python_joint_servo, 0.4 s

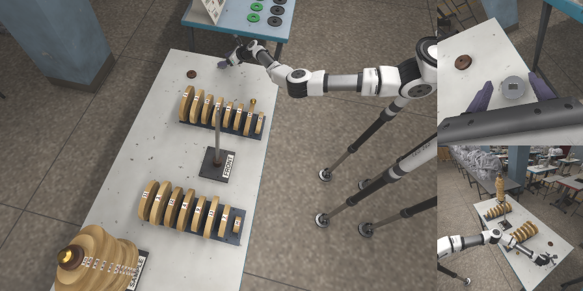R joints -5 70 99 61 -27 -45 108, 948 -322 47, 74 -19 -64, -25 -97 0, 72. Torso joints 672. Base. Camera 706 735 1057, 12 -47 -88, -97 -25 1
arm.servo_j([-0.093, 1.225, 1.730, 1.064, -0.465, -0.782, 1.879])
arm.gripper.move(0.072)
torso.move(0.672)
base.move(0.000, 0.000, 0.000)

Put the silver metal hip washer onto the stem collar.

arm.servo_j([-0.085, 1.220, 1.730, 1.048, -0.461, -0.773, 1.878])
